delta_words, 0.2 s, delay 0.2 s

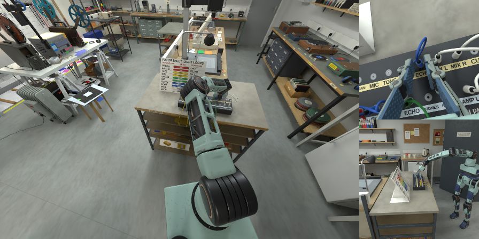R 314 656 804, 12 81 58, 98 1 -21, 22. Base. Camera 1593, 0 76 65, 100 0 0

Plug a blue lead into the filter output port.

R left 6 up 41 near 30 B500500500
